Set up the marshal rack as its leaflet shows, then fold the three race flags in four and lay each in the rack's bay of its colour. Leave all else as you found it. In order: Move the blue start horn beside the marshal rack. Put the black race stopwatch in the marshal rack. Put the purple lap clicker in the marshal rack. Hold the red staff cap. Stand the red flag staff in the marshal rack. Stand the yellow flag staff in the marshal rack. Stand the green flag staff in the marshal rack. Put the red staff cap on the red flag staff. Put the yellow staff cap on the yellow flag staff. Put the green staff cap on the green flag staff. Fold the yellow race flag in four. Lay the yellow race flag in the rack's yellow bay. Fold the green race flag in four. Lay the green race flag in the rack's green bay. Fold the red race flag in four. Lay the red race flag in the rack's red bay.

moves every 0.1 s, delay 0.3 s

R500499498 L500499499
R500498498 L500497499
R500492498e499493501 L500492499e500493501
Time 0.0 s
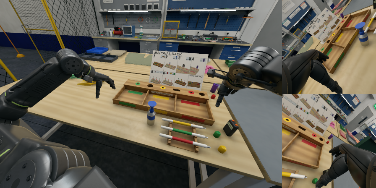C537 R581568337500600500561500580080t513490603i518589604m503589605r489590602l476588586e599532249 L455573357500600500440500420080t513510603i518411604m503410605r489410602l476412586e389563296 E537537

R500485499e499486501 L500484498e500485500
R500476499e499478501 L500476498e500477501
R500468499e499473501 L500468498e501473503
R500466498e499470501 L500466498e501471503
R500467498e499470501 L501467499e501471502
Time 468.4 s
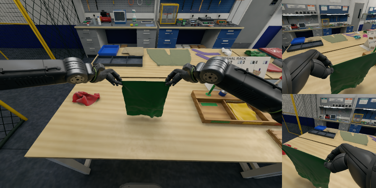C546 R531580351441581500501501600000t515536603i517548605m503547604r490544602l477545592e613563280 L472580352562579499498500400000t514462602i518452605m503453604r489457602l477455592e388530282 E500545

R498498461 L498497460500499502500
R498496454 L498496451500500503500
R497496456501501499500 L498496453500500503500
R497498463 L498497460500500503500e489501482
R498499473 L499499471499500503500
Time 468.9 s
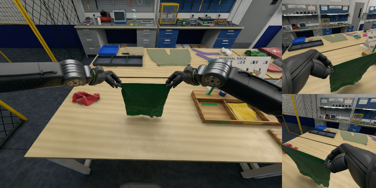C546 R530580343442581500501500600000t515536603i517548605m503547604r490544602l477545592e616562275 L472580345561579499499500400000t514462602i518452605m503453604r489457602l477455592e384532277 E500545

R499501482 L500501481
R500509492 L500509492499500502500
R501518502 L500518502
R501525511 L499524512500500501500
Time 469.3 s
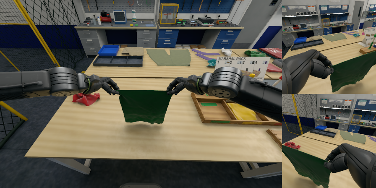C546 R529579332442582502502499600000t515536603i517548605m503547604r490544602l477545592e619561271 L472579333558581500499500400000t514462602i518452605m503453604r489457602l477455592e381532273 E500545

R501526519 L499525520
R501522526500500500500 L500521526
R501518531 L501516530e513500520
R501513535 L501512533e515498521
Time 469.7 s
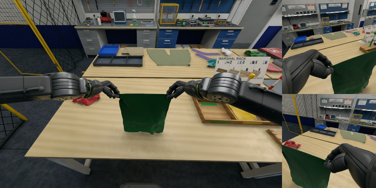C546 R529584333442582501502500600000t515536603i517548605m503547604r490544602l477545592e619563271 L472585334557582499499499400000t514462602i518452605m503453604r489457602l477455592e382534275 E500545

R501510537 L500511535e516498521
R501510537 L499512535e515500520
R500513536 L499514533e516502520
R500517533 L499516532
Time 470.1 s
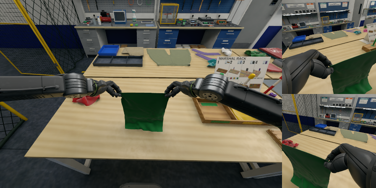C546 R530590343442582500501500600000t515536603i517548605m503547604r490544602l477545592e615566276 L472590344557582498499499400000t514462602i518452605m503453604r489457602l477455592e386534282 E500545

R501520530 L500519530
R501523528e488508513 L499522528e513518519
R501525526 L499525527
R501526525 L499526526
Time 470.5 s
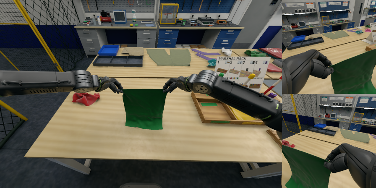C546 R530595354442582500501500600000t515536603i517548605m503547604r490544602l477545592e611569281 L472595354557582498499499400000t514462602i518452605m503453604r489457602l477455592e391535288 E500545

R502527525 L499526525
R502527525 L500526525
R502527525 L501527525
R501528524 L502527525
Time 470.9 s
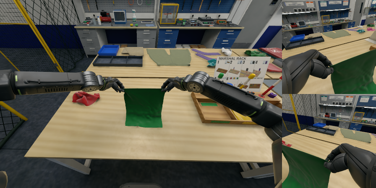C546 R530602362442582500501500600000t515536603i517548605m503547604r490544602l477545592e607572285 L472603363557582498498499400000t514462602i518452605m503453604r489457602l477455592e395541293 E500545

R500529524 L502527525e520521517
R500530523 L501527524e519526516
R500531523 L500528523e518529514
R500530523 L500529523e519530512
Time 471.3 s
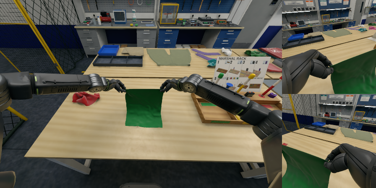C546 R530611371442582500501500600000t515536603i517548605m503547604r490544602l477545592e602575288 L473612371557582498498499400000t514462602i518452605m503453604r489457602l477455592e401545299 E500545

R500530523 L500529523e520534512
R500529523 L501528523
R500528522 L500528522
R501525518 L500524518
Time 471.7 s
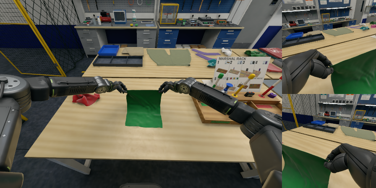C546 R530621379442582500501500600000t515536603i517548605m503547604r490544602l477545592e596579292 L473622380557582498498499400000t514462602i518452605m503454604r489457602l477455592e407554302 E500545

R501519513 L500519514
R502512507 L500512508
hold
hold
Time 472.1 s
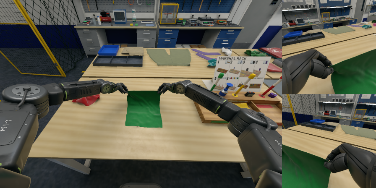C546 R530629385442582500501500600000t515536603i517548605m503547604r490544602l477545592e589582295 L473629386557582498498499400000t514462602i518452605m503454604r489457602l477455592e412565304 E500545

R500500499
hold
hold
hold
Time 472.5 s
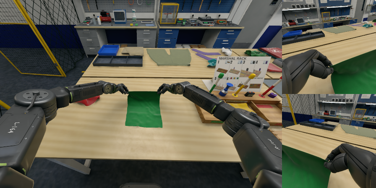C546 R531631387442582501502500600000t515536603i517548605m503547604r490544602l477545592e588583296 L473632388557582499499499400000t514462602i518452605m503454604r489457602l477455592e413567304 E500545

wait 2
R500493495501500499500 L501492495501500500500
R499487490 L501485492502500501500
R499481484502500497500 L501478486503500502500
R499479478503500497500 L501475481503501503500e487471497
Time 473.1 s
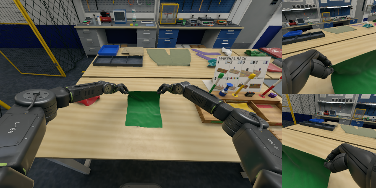C546 R531631387442582501502500600000t515536603i517548605m503547604r490544602l477545592e588583296 L473632388557582499499500400000t514462602i518452605m503454604r489457602l477455592e413567304 E500545

R499480473504500496500 L501478475503501503500e481480492
R498485469504500497500e522493486 L500483470504500503500e475493487
R498490467504500497500 L499489466505500503500
R497493466504500497500 L498493464505500503500
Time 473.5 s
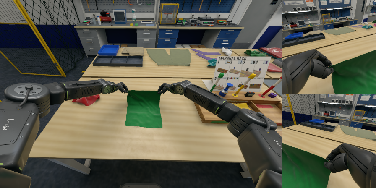C546 R530626382445583503502497600000t515536603i517548605m503547604r490544602l477545592e594581293 L473626385555583501499503400000t514462602i518452605m503454604r489457602l477455592e409558303 E500545

R498497464505500496500 L498498464505500503500
R499500463505500496500 L499501465506500504500
R499504463506500496500 L500504466506500504500
R499506464506500496500 L500506466506500504500
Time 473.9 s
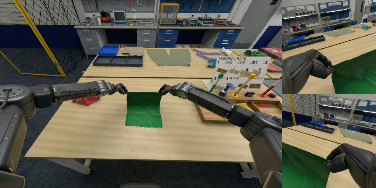C546 R530623371449585508502492600000t515536603i517548605m503547604r490544602l477545592e601580287 L473622374551586506499508400000t514462602i518452605m503454604r489457602l477455592e400561297 E500545

R499508466506500496500 L500508466506499504500
R499509467505500496500 L500510465506499504500
R499512468505500496500 L501512467506499504500e490517485
R500516469505500495500 L501515468506500504500e493516487
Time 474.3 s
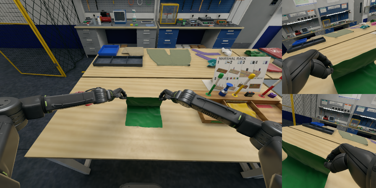C546 R530625362452587514502486599000t515536603i517548605m503547604r490544602l477545592e606584280 L473624365548587511499514401000t514462602i518452605m503454604r489457602l477455592e394567291 E500545

R500519471506501496500 L500518470506499504500
R501521473506501496500 L500520472506499504500
R501523475506501496500 L500522474506499504500
R500524477506501496500e500514485 L500524477506499503500
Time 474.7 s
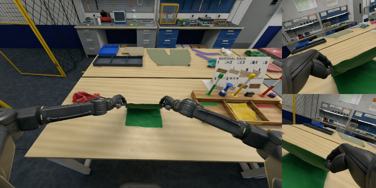C546 R530629352457588519502480598000t515536603i517548605m503547604r490544602l477545592e608588274 L473628355543588518499520402000t514462602i518452605m503454604r489457602l477455592e391573286 E500545

R499522481505501496500e499512488 L500522481505499503500
R499517485504501497500e498510491 L500518486
R499511491 L500511492502500502500
R500505495501500499500
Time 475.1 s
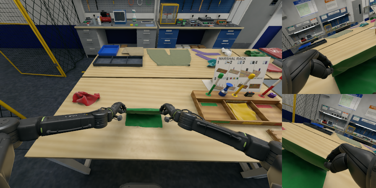C546 R530636345461589525502473596000t515536603i517548605m503547604r490544602l477545592e608592269 L473635347540589524499527404000t514462602i518452605m503453604r489457602l477455592e390580283 E500545

hold
hold
hold
hold
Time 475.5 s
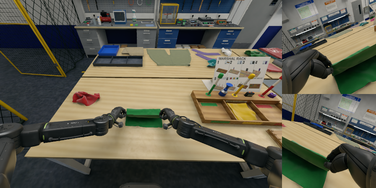C546 R530640342463589528502471596000t515536603i517548605m503547604r490544602l477545592e608594267 L473639345538589526499529404000t514462602i518452605m503453604r489457602l477455592e390582282 E500545

hold
R500504496 L501503496
R500509492501500499500 L502508493501499501500
R499514488502501498500 L503515489502499502500
R499517485503501497500 L503519487503499502500
R499519485503501497500 L503520487503499503500
R499519485503501497500 L502520488503499503500e507513499
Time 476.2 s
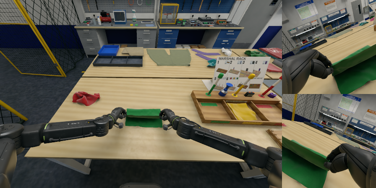C546 R530642341463589528501470595000t515536603i517548605m503547604r490544602l477545592e608595266 L473641344537589527499529404000t514462602i518452605m503453604r489457602l477455592e391583281 E500545

R499517488502501497500 L502518490502499503500
R499515490502501497500 L502516491502499503500
R499512493 L502513493501499502500
R499510494501501498500 L501510495501499502500
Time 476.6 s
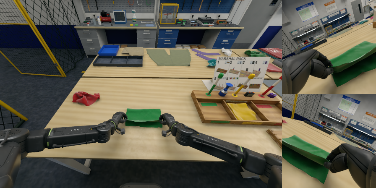C546 R530648337467589531502467594000t515536603i517548605m503547604r490544602l477545592e606599262 L474647340534589530499532405000t514462602i518452605m503454604r489457602l477455592e393588280 E500545

hold
hold
hold
hold
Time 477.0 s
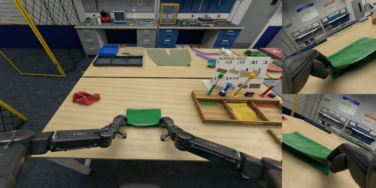C546 R529652335469589533502466594000t515536603i517548605m503547604r490544602l477545592e605602261 L474651338531589532499534406000t513462602i518452605m503453604r489457602l477455592e394590280 E500545

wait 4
Rt499505498i500495499m500499500r500501500l500501500 Lt500497499i499505499r500499500l500499500
Rt498498500i500500499m500502501r500505500l499505501 Lt500504500i500500499m500496501r500495500l500495500
Rt498491501i501505500m500506501r500507500l499509500 Lt499511502i500495500m500493502r500490500l500494500
Rt498488501i501507500m500507500r500507499l500507500 Lt500513502i500493500m500492501l500491500
Rr500508500l500506500 Lt500511502i500493501r500493500l500494500
Rt499494501m500503500r500505500l501504500 Lt500506501m500498500l500494500
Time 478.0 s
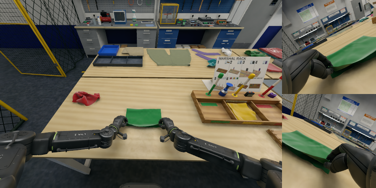C546 R529652335470589533502466594000t514535603i517548605m503548605r490546602l477548592e605602261 L474652338531590532499534406000t513464602i518453605m503452604r489454602l477452592e394590280 E500545

Rl500503500 Lr500498500
hold
hold
hold
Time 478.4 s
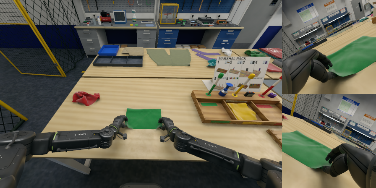C546 R529652335470589533502466594019t512524605i518555605m503555605r490555602l477556592e605602261 L474652338531590532499534406018t513476605i518445605m503445605r489445602l477443592e394590280 E500545

R503500497i500501500m500501500r500501500l500501500 L497500497t500501500i500499500m500499500r500499500l500499500
R507500495500499500500 L493500495
R512500493r500501500 L488500493
R516499492 L485500492
R518499493 L484499493
R519498494 L484498494500501500500t500502500i500498500m500498500r500498500l500498500
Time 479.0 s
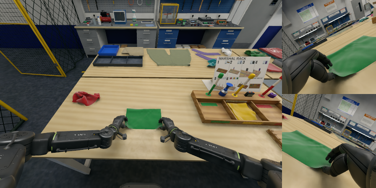C546 R530652334470589533501466594019t512523605i518556605m503556605r490556602l477557592e606601259 L473652337531590532499534406020t513477605i518444606m503445605r489444602l477442592e393590279 E500545

R519498495 L484493496498503501500t500505500i500495500m500495500r500495500l500495500
R519495496t500497500i500502500m500503500r500503500l500503500 L484486498496507502500
R518486499497501499500t500495500i500505500m500505500r500505500l500505500e513479502 L484471501494512503500e481463499
R517475500493501497500l500505500 L485458502492516504500e479450502
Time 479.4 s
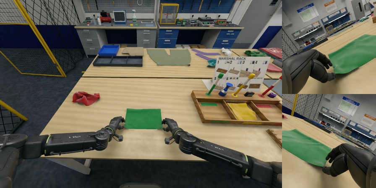C546 R536652332469589533501466594020t512523605i518556605m503556605r490556602l477557592e610597256 L468651336531590532498534406022t513478605i518443606m503444605r489443602l477441592e389588276 E500545

R516460500490501496500 L488454503491519505500t500506500i500494500m500494500r500494500l500494500e482447504
R514452498489501496500 L493459502491519506500t500507500i500493500m500493500r500493500l500493500e487454504
R510460497491501497500 L497471501494514504500e492475499
Lm500497500e495499492
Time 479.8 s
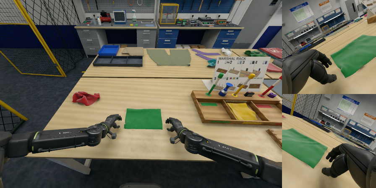C546 R542646332472592528501471596029t512519605i518561605m503560605r489561602l477562592e615590258 L463641336531593520483526405032t513483605i518438606m503439605r489438602l476436592e383575276 E500545

R502490498 Le497516487
Le498524484
Le499526483
Le501528483
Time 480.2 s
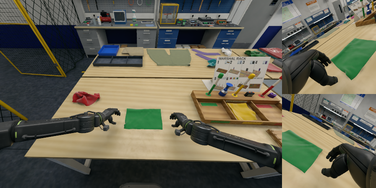C546 R545636331474594521502478598029t512519605i518561605m503561605r489561602l477563592e618582259 L462634336529595511471520407043t512488605i518433606m503433605r489432602l476431592e381571274 E500545

Le502529482
R502493499t500495500i500504500m500504500r500505500l500505500 L500498499501503501500e503523486
R507479499498500500500t500492500i500507500m500507500r500507500l500506500 L501493500501509503500e501507496
R513466499496500500500l500506500 L503490501501515506500e500494506
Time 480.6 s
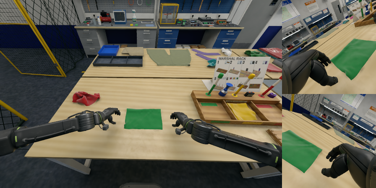C546 R545636331474594521502479598029t512519605i518561605m503561605r489561602l477563592e618582259 L462634336529595511470520407043t513489605i518433606m503433605r489432602l476431592e381579269 E500545

R519458498495500500500 L505487502501520507500
R522455496494499500500 L507487503501521508500
R524454494495499500500 L508487504501522508500
R525454491495500500500 L510488505501522508500
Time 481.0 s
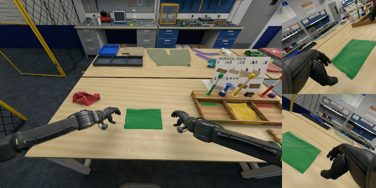C546 R548629331474595519502481598042t512512605i518567605m503567605r489567602l476569592e621576258 L463633336527596508460519410043t513489605i518433606m503433605r489432602l476431592e381580269 E500545

R526454490495500500500 L512488506500522508500
R525459489495500500500 L515489507500522508500
R522467490496500500500 L518491508500521508500
R516477492497500500500 L521493509501522508500
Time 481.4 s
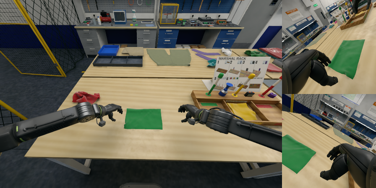C546 R555615329474596513501487599044t512511605i518568605m503568605r489568602l476569592e625564252 L465629337520598504438515423043t513489605i518433606m503432605r489432602l476431592e383575275 E500545

R509487495 L524495511501522508500
L527495512501522508500
L530495513501521508500
L529496512501520507500
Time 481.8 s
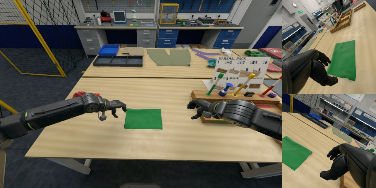C546 R562605326475596509501491600044t512511605i518568605m503568605r489568602l476569592e627556246 L471626340511599500421509440043t513489605i518433606m503432605r489432602l476431592e388573284 E500545

L525497510501516506500
L518498506501512504500
L511498502
L504499500
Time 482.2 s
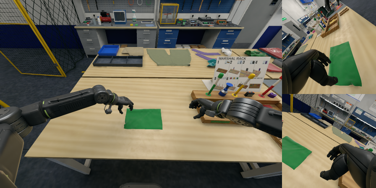C546 R562604326475596509501491600044t512511605i518568605m503568605r489568602l476569592e627556245 L479626344503600499409502460043t513489605i518433606m503432605r489432602l476431592e398573293 E500545

hold
hold
hold
hold
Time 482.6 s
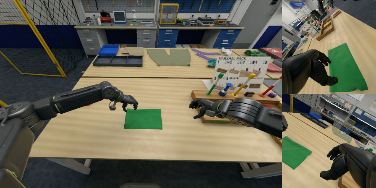C546 R562604326474596509501491600044t512511605i518568605m503568605r489568602l476569592e627556245 L483625345500600500406500467043t513489605i518433606m503432605r489432602l476431592e401573296 E500545

L508506499500503500500
L517514500500508500500
L528523502500513500500e530511516
L534530504500518500500
L534533504501520500500
L530533503501520500500
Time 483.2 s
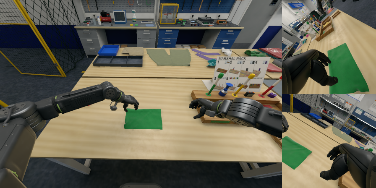C546 R562604326475596509501491600044t512511605i518568605m503568605r489568602l476569592e627556246 L486628345500600500404500471043t513489605i518433606m503432605r489432602l476431592e405575298 E500545

L523531501501516500500
R499499498 L516529500501511500500
L511528499
L507526499501504499500
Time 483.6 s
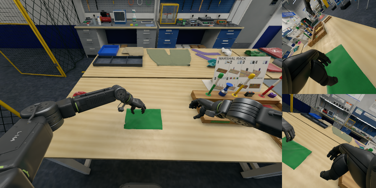C546 R562604326474596509501491600044t512511605i518568605m503568605r489568602l476569592e627556245 L497639347499600500400499494043t513489605i518433606m503432605r489432602l476431592e417581302 E500545

L504522500
L501516501500502500500
L500510500
hold
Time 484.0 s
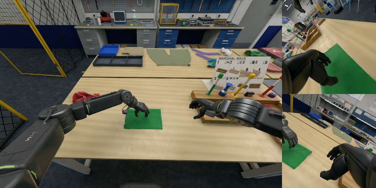C546 R562604326474596509501491600044t512511605i518568605m503568605r489568602l476569592e627556245 L500647347500600500400500500043t513489605i518433606m503432605r489432602l476431592e423586302 E500545

hold
hold
hold
L499500500
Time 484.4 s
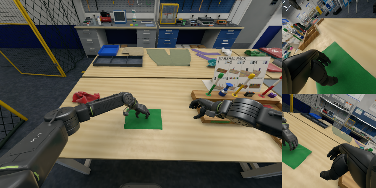C546 R562604326474596509501491600044t512511605i518568605m503568605r489568602l476569592e627556245 L500651347499600500400499501043t513489605i518433606m503432605r489432602l476431592e425587302 E500545

L498501500
L498503500
L498504500
L498505500
L498506501
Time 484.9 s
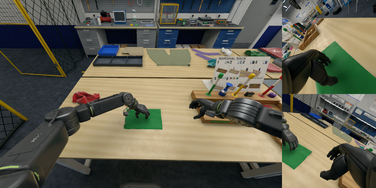C546 R562604326474596509501491600044t512511605i518568605m503568605r489568602l476569592e627556245 L500651347499600500400499501043t513489605i518433606m503432605r489432602l476431592e425587302 E500545

L498507501
L499507500501500499500
L499506500
L499506500
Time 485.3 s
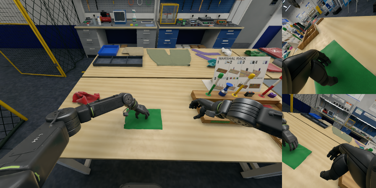C546 R562604326474596509501491600044t512511605i518568605m503568605r489568602l476569592e627556245 L500653348499600500400499501043t513489605i518433606m503432605r489432602l476431592e426588302 E500545

L499505500
L499504500
L499499499
hold
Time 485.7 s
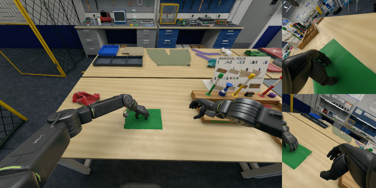C545 R562604326474596509501491600044t512511605i518568605m503568605r489568602l476569592e627556246 L500655349500600501400500501044t513489605i518433605m503433605r489432602l476431592e426590302 E500545

hold
hold
hold
hold
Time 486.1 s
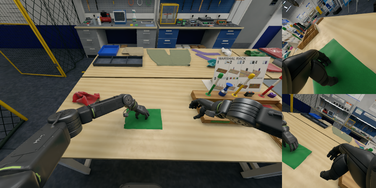C546 R562604326474596509501491600044t512511605i518568605m503568605r489568602l476569592e627556245 L500655348500600500400500501044t513489605i518433605m503433605r489432602l476431592e426589301 E500545

hold
L500501499
L500502499
L499503498
Lt500497500i500501500r500504500l500504500
L499502499t500490499i500505500m500502500r500506500l500506500
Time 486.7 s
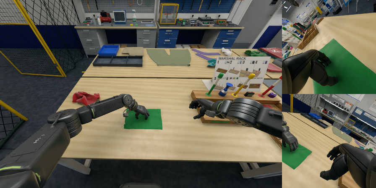C546 R562604326474596509501491600044t512511605i518568605m503568605r489568602l476569592e627556245 L500655348500600501400500501044t513489605i518433606m503433605r489432602l476431592e426589301 E500545

L499502499t501483497i500508499m500504499
Lt501482497i500509499m500505499
Lt501485497i500510498m500506499r500504500l501503500
Lt500495499i500506499m500504500r500504500l501504500
